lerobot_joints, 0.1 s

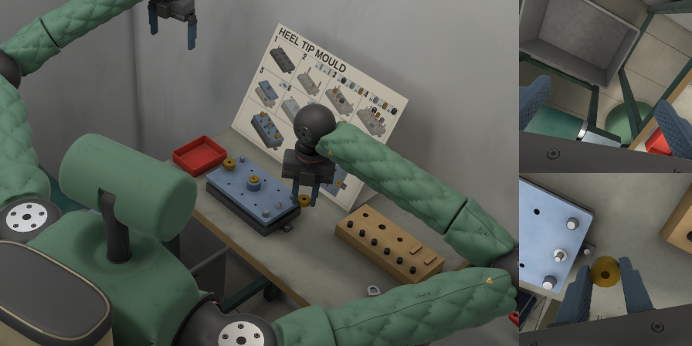R joints 95 43 -78 128 -77 100 -118, 560 -94 95, -1 0 -100, 43 -90 -1, 29. L joints 93 57 -67 91 92 -115 35, 797 453 190, 0 0 -100, 0 -100 0, 110. Torso joints 466. Camera -594 -631 1283, 65 37 -66, 54 -84 6
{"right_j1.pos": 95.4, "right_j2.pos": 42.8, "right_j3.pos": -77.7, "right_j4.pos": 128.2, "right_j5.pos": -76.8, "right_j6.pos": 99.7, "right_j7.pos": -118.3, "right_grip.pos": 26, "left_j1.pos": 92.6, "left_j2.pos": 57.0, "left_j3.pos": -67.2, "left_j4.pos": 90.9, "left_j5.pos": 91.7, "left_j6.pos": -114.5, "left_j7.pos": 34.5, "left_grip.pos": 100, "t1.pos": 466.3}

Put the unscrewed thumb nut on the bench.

{"right_j1.pos": 96.4, "right_j2.pos": 44.6, "right_j3.pos": -78.5, "right_j4.pos": 128.2, "right_j5.pos": -76.3, "right_j6.pos": 99.3, "right_j7.pos": -111.6, "right_grip.pos": 0, "left_j1.pos": 93.5, "left_j2.pos": 57.1, "left_j3.pos": -68.4, "left_j4.pos": 90.8, "left_j5.pos": 92.2, "left_j6.pos": -114.2, "left_j7.pos": 34.4, "left_grip.pos": 100, "t1.pos": 464.4}
